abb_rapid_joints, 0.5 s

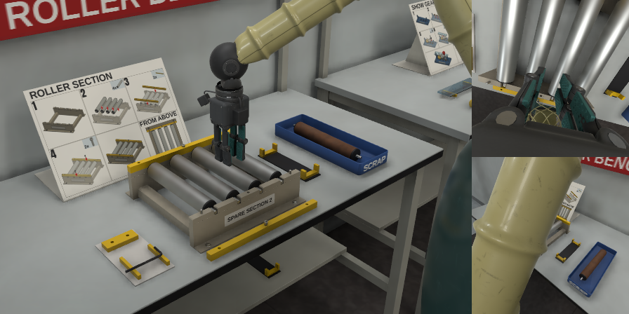R joints 145 6 37 99 -29 -58 56, 701 34 156, 0 0 -100, -17 -98 0, 30. Torso joints 506. Camera -59 959 783, 55 -69 -47, -78 -62 -1
MoveAbsJ [145.4,6.1,36.7,99.3,-29.3,-58.0,55.6], vmax, fine, tool0;
g_MoveTo 29.9;
Set_torso [506.2];

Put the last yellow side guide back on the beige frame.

MoveAbsJ [143.0,13.8,49.2,108.7,-41.7,-61.0,19.4], vmax, fine, tool0;
Set_torso [504.9];
